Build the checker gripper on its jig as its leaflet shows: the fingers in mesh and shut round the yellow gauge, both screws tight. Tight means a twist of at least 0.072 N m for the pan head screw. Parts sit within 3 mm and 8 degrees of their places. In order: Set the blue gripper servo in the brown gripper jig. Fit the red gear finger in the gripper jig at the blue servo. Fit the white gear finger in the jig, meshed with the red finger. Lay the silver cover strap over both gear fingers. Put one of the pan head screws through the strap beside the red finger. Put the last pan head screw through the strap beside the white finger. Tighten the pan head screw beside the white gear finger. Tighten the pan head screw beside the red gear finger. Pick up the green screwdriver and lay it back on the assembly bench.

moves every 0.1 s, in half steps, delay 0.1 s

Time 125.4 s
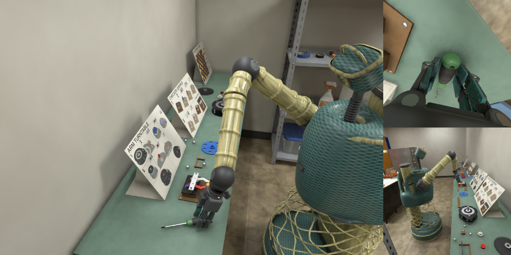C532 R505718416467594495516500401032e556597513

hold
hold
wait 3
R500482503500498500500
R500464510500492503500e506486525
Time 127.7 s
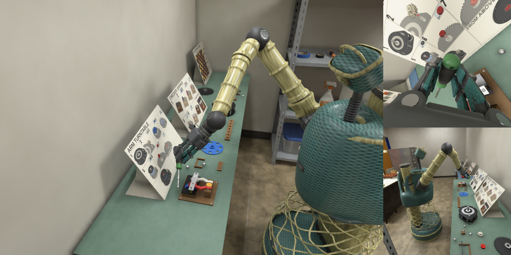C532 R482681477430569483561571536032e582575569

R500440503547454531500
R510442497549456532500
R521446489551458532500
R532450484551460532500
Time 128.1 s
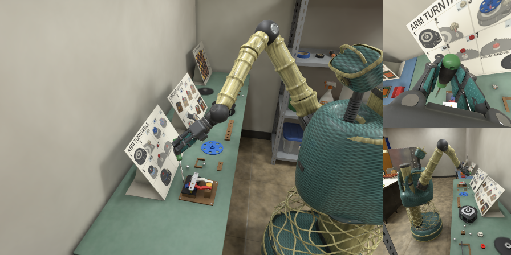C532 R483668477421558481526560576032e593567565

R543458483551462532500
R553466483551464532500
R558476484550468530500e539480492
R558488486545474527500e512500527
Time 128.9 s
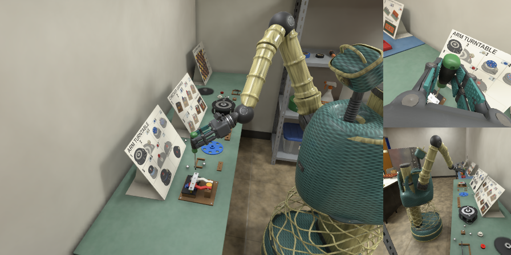C532 R502660473411540477476501597032e603562565

R499514502e478514513
Re492506504
hold
hold
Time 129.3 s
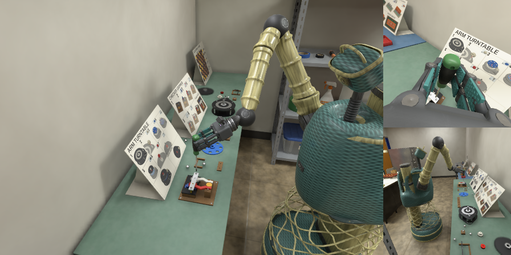C532 R503663473411540477474499597032e599564568

R498500499
hold
hold
hold
R502500501
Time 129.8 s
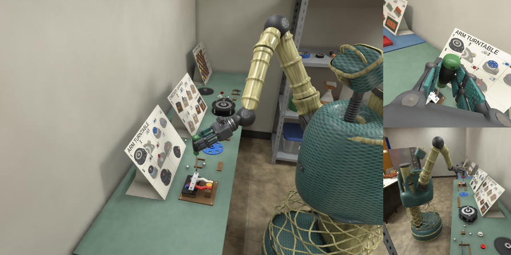C532 R503663472411540477474499597032e599564568

R504504505
R504506508
R501508506
R498508503
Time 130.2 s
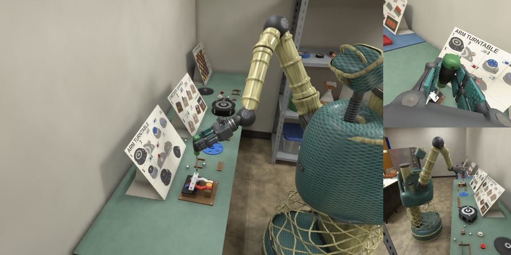C532 R504664474411540477474499597032e599565569

R497508500
R497510500
R496510499
R496510499
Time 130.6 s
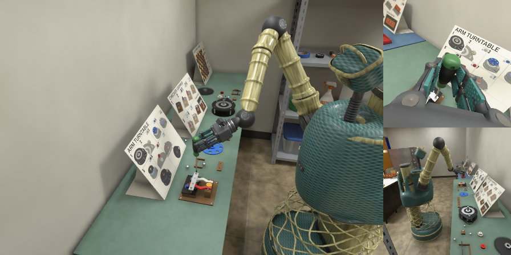C532 R503666474411540477474499597032e596566569

R498508499
R500506500
R498506499
R498508499
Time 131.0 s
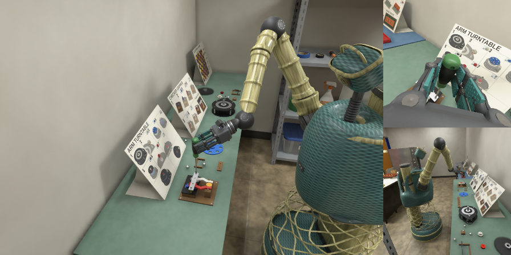C532 R503667474411540477474498597032e595567569

R500500500
hold
hold
hold
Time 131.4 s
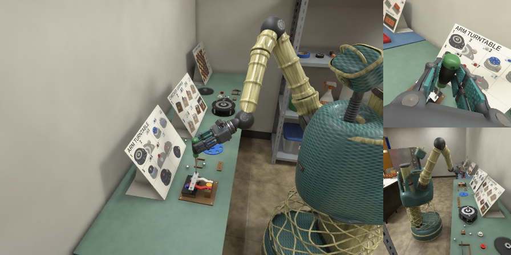C532 R503667474411540477474499597032e595567569

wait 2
R500506500
R498510499500502500500
R500510497500514500500
R500510497500528500500
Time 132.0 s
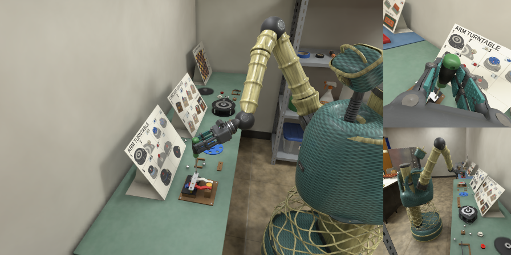C532 R503668474410540480478499598032e595566566

R498510493501534498500
R496510492501536498500
R499508494500536500500e497490412
R498508499497536500500e493496420
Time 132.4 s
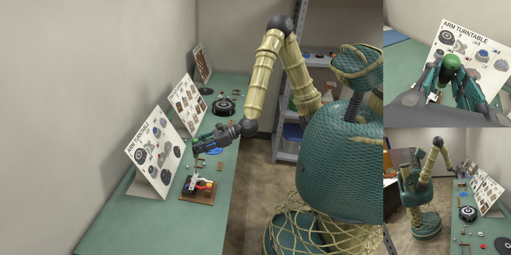C532 R503668473408540502501498600032e597562550

R498508499497536500500e494498422
R500510497499536502500e492502421
R498508496499538502500e491506423
R496508499497536500500
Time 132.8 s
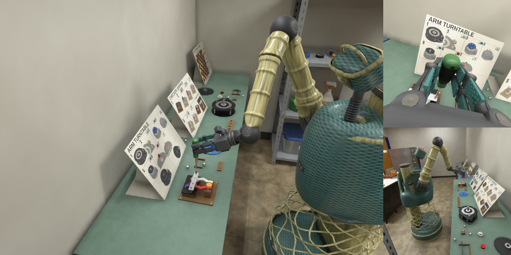C532 R503668472412540528529498596032e596561530

R496508499497528500500
R498508499499518502500
R498508499499514502500
R498508499499514502500
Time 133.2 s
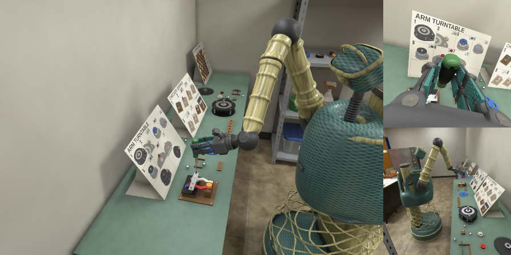C532 R503668472417540540543498590032e596562523

R500500500500496500500
hold
hold
hold
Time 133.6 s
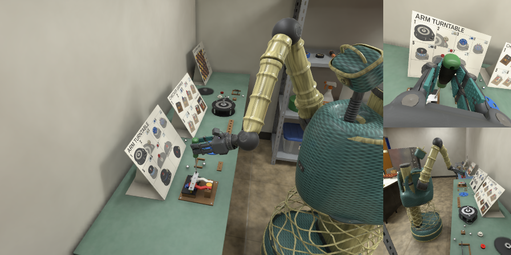C532 R503668472417540538541498591032e596561523

hold
R497486498498496499500
R490472493498490496500e506494535
R483472479496474492500e498496562
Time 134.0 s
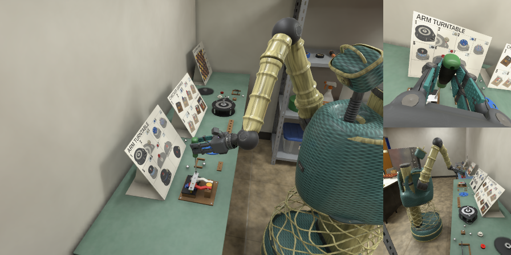C532 R501665471416541536538497592032e597561526

R472482461497458488500e488504579
R473490449497444490500e480512593
R478496446496434495500e474520603
R489498449496434502500e471526601
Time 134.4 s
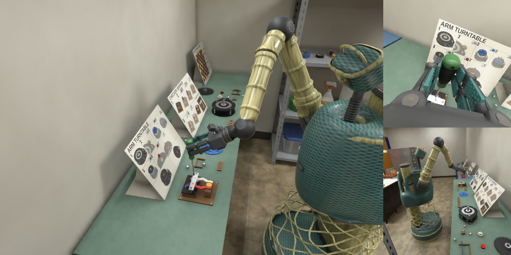C532 R496662461412548502501498600032e593563544

R497500455495442506500e467532590
R504502458497454510500e466534572
R505502466497464510500e466532555
R508506476498478509500e471526535
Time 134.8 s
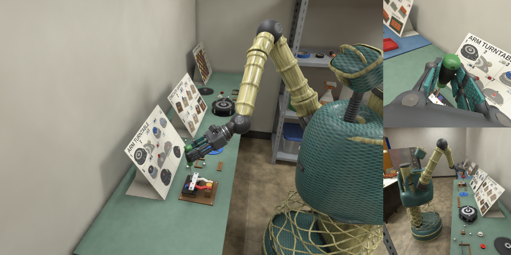C532 R496663452414542471467499594032e586569559

R504508488498488506500e478518519
R502506494e488510509
Re495504504
hold
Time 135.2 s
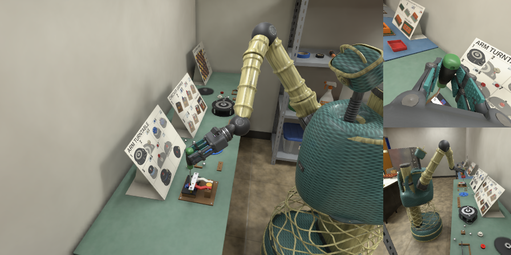C532 R497664451415540466462499593032e584572561

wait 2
R503502500
R504504501501500498500
R507506500
R504508501
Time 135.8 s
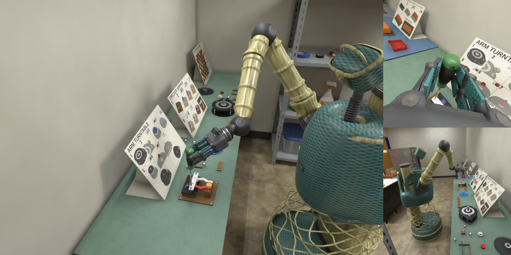C532 R497664451415540466462498593032e584572561

R500510500
R496510499
R497508498
R498506499
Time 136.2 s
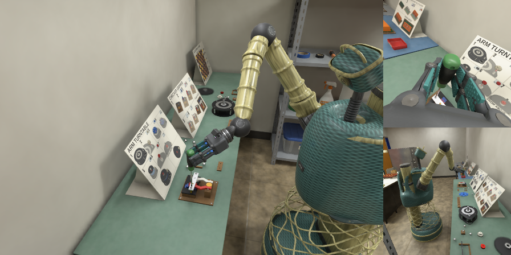C532 R497667451415540466462498593032e582573561

R500506500
R500508500
R500508500
R500500500500500500500
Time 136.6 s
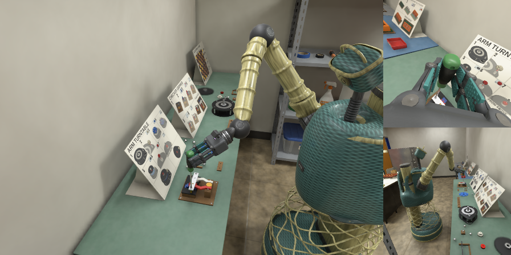C532 R497668451415540466462498593032e581573561

R500500500
hold
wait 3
R500500500501500498500
hold
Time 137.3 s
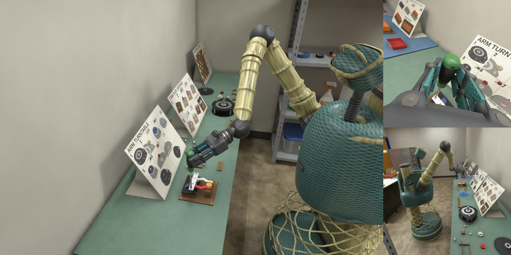C532 R497668451415540466462498593032e581573561

R502504501
R503510502500502500500
R500510500501514498500
R498510496502528497500
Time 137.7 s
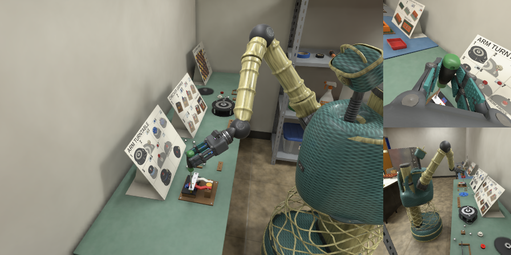C532 R497668451414539466463499593032e581574561

R499510494502534497500
R501508496501534498500
R498508499500526497500e503492440
R500510497501518498500e499498462
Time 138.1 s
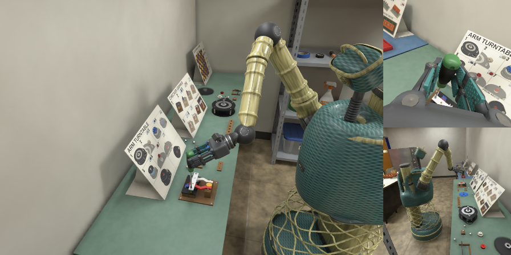C532 R497668450409540486484498599032e584569545

R502510501500514500500
R502510501500512500500
R497508500500512497500
R496508499501516496500
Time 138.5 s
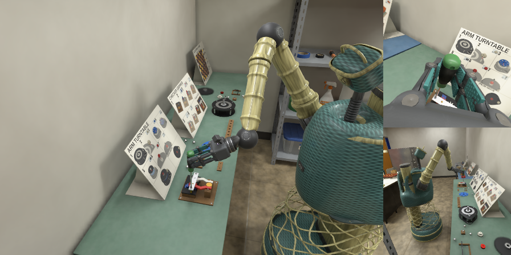C532 R497668450408539495494499600032e584568539

R500508497501524498500
R501510498500530500500
R498508496501526498500
R497508498501518498500e492506464
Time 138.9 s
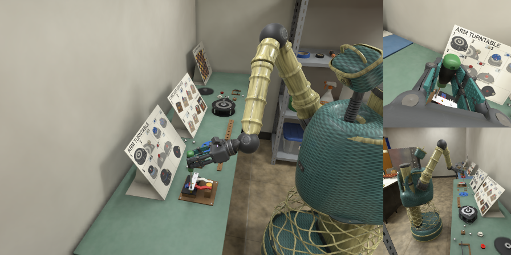C532 R497668450409540512512498599032e586567526

R500510500500514500500
R500510500500514500500
R500510500500514500500
R498500499500498500500
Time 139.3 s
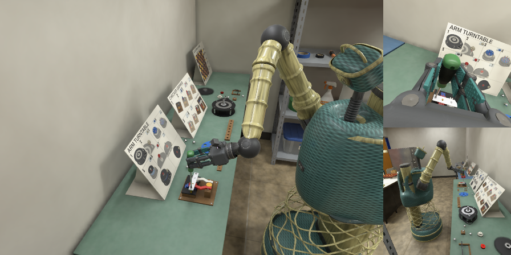C532 R497668449410539519520499598032e585568523

hold
hold
hold
hold
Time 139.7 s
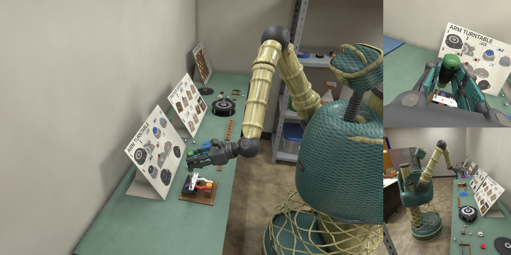C532 R497668449410540518519498598032e586567523

R500504500
R502506501499502502500
R497506498500514500500e494508475
R498506496500528500500
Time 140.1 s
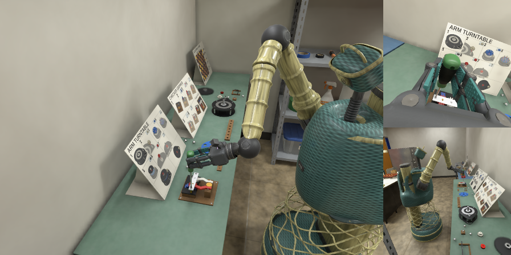C532 R498668449410539519520499598032e586567522

R496506495500534500500
R498506496499536502500e489518439
R496506499497538500500
R499500502500498500500
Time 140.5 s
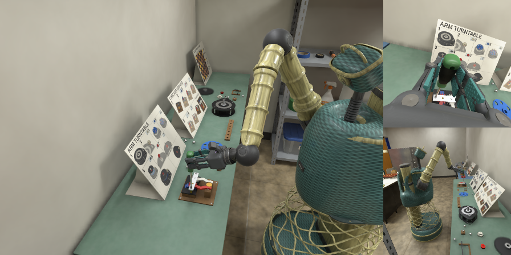C532 R497668448416540538540497591032e585570512

hold
hold
R498502499
hold
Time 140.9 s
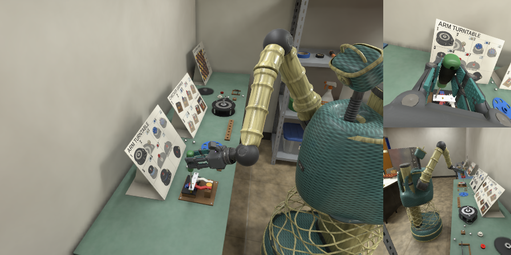C532 R497668449416540537539498592032e585569512

hold
R498488506496502499500
R498472509493504500500e504492528
R494464518479508501500e501492548
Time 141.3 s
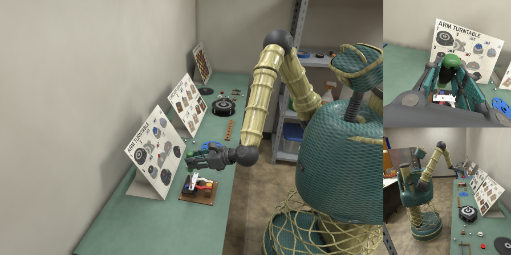C532 R497667449416540537540498592032e586569512

R488470529461514505500e494494568
R482486534446522504500e482502577
R482504537438528503500e475512579
R486522535435532503500e469518574
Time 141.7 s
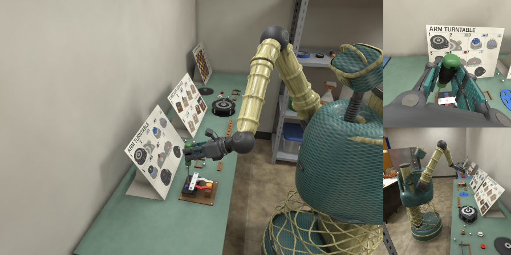C532 R494661454419548534549523584032e584568525

R491536531435534503500e466524567
R497544520437538500500e465526556
R506550512438540498500e465530549
R509556502438540498500e464532538
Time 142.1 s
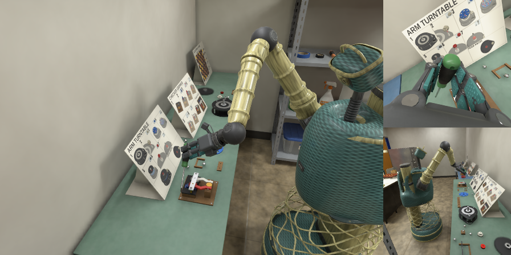C532 R493670461428564527568560543032e575575542

R514560491441542498500e463534529
R520560477442546496500e462536517
R522560464444548495500
R521560453443548492500
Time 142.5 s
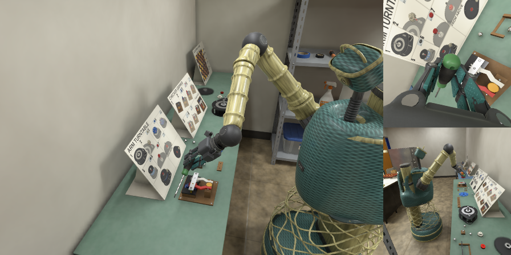C532 R495681459435573520574567497032e569580546

R522558441444550490500e458540486
R522554429448552488500e457542475
R521554420451552488500e458544463
R519552412452554486500e459544454
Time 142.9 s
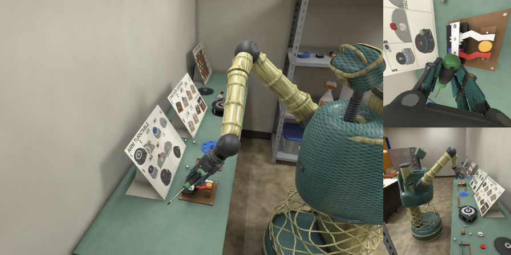C532 R500694446446584511567550445032e561588542

R517552408454554485500e462546448
R512552411458552486500e465546451
R511550420462548487500e468546456
R508540436470540487500e475540463
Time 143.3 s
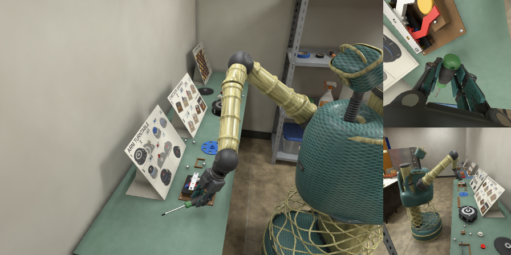C532 R503705427458591501540520411032e552598531

R506534452476532489500e481532473
R505528471485520494500e486524482
R501524488494508498500e490516490
R501516498
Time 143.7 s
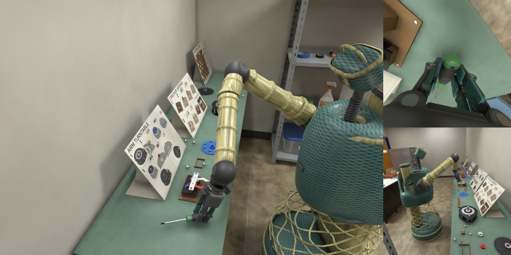C532 R505714416465594495517501401032e547606524

R500506500500500500500
hold
hold
hold
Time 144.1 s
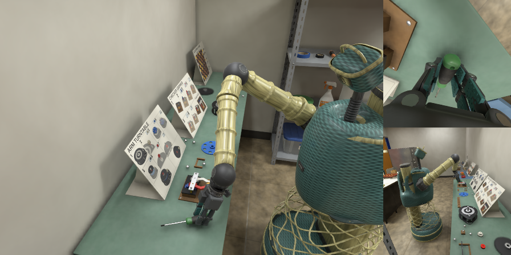C532 R505715416465594495517500401032e547607524

R503502500
R503506500
R501510498
R500510500
R500510500
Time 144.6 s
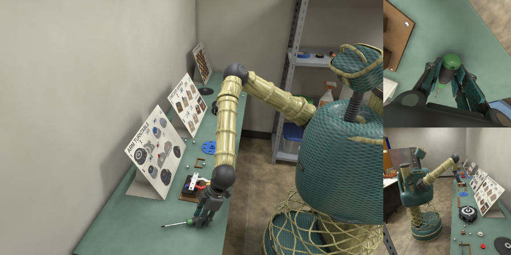C532 R505717416465594495517501401032e547607523

R500512500499500502500
R501512498
R500500500
hold
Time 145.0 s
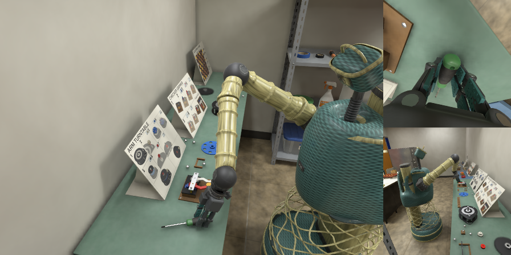C532 R505718416464593494517500401032e547606522

hold
hold
hold
hold
R500500500500500500523
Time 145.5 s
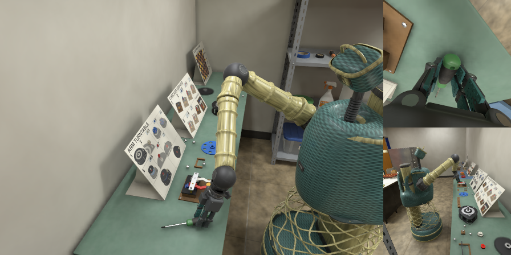C532 R505718416465593494517500401032e547607523

hold
hold
hold
R500494500
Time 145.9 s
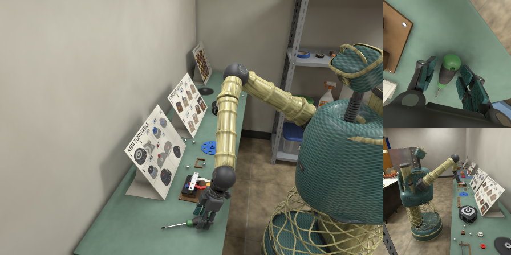C532 R505718416465593494517500401055e547607523

R500484500
R500470500500500500505
R500454500e509484512
R503440500e511480518
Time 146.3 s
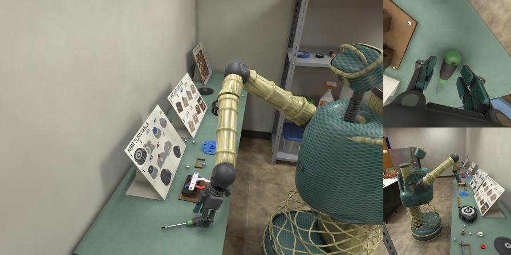C532 R505712416465593494517500401060e549604524

R508428506e519472522
R514426511e522466527
R522436517e523466530
R527452521e521470529
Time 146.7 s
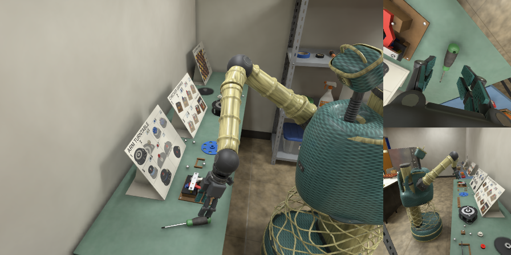C532 R508697418465593494517500401060e553597530

R525464519e518478526
R521474516
R513484510
R508490506
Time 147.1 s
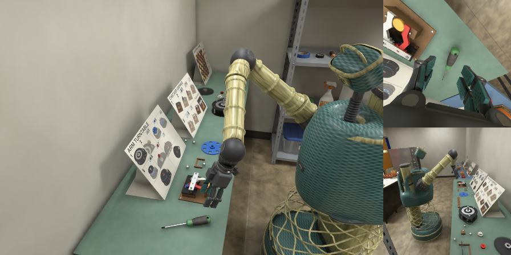C532 R512691422465593494517500401060e556593534

R503494502
hold
hold
hold
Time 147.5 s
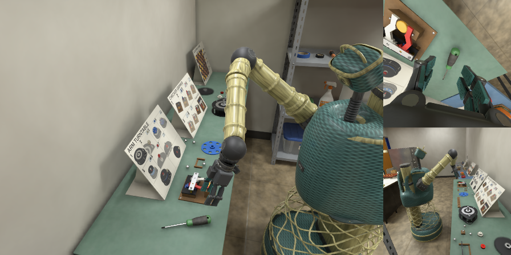C532 R513690422465593494517500401060e557593535

hold
hold
hold
hold
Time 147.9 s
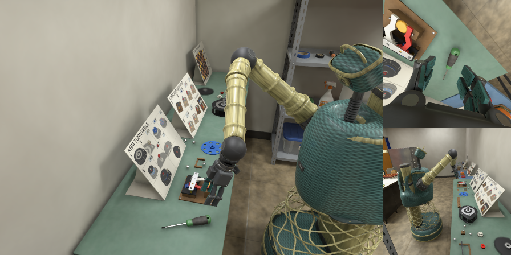C532 R513690422465593494517500401060e557593535

hold
hold
hold
hold
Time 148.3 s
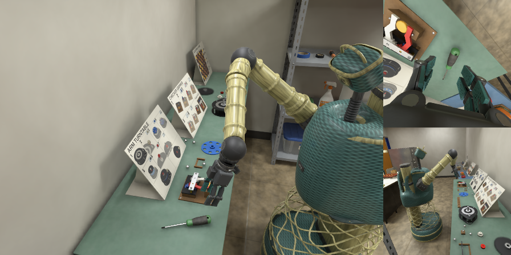C532 R513690422465593494517500401060e557593535

done
